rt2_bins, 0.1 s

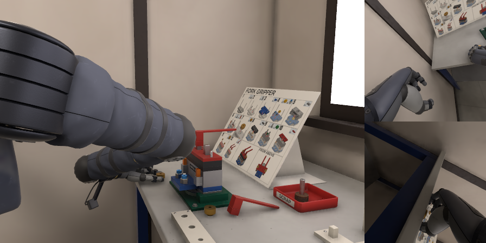R 595 55 11, 68 -69 -24, 71 70 0, 25, tips 15 19 124, 15 74 125, 7 45 69, -10 41 61, -22 40 55. L 510 342 173, 0 0 -100, -100 9 0, 24, tips 15 -20 124, 15 -74 126, 6 -43 74, -10 -40 66, -22 -39 59. Base. Camera -73 -542 308, 79 60 -15, 60 -80 0

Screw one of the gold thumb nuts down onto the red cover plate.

0 128 128 131 128 128 128 189 128 128 128 128 128 128 128 128 128 128 128 129 128 128 128 128 128 128 128 128 128 191 128 128 128 128 128 128 128 128 128 128 128 128 128 128 128 128 128 128
